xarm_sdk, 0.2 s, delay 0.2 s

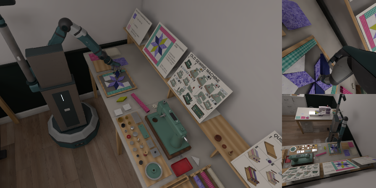R -92 -519 89, -26 -1 -97, 4 -100 0, 23, tips 14 20 124, 14 72 125, 7 44 69. Base. Camera -1308 -150 1247, 58 -31 -75, -40 -92 7
arm.set_servo_cartesian([-92.3, -518.7, 89.1, 180.0, 15.0, 2.3])
arm.set_gripper_position(203)
arm.move_thumb(14.4, 20.1, 124.2)
arm.move_index(14.5, 72.3, 125.2)
arm.move_middle(6.6, 43.6, 69.1)
base.move(0.0, 0.0, 0.0)

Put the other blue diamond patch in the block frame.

arm.set_servo_cartesian([-93.5, -518.8, 88.9, 179.9, 14.8, 2.4])
arm.set_gripper_position(72)
arm.move_thumb(14.9, 25.1, 123.4)
arm.move_index(15.9, 67.9, 124.9)
arm.move_middle(6.5, 43.6, 69.0)
base.move(10.6, 0.0, -0.1)
